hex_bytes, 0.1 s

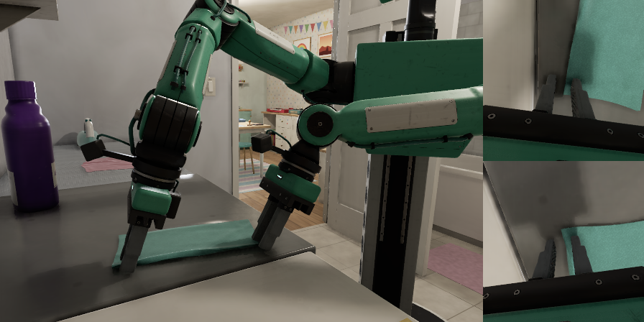R -169 241 448, -32 94 -10, -33 -1 95, 22. L 37 241 516, -44 89 -15, -33 -1 94, 22. Camera 260, 0 20 98, 100 0 0

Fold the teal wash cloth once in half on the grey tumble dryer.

84480073A80080C800B4785D80174A7FF7F7807B59
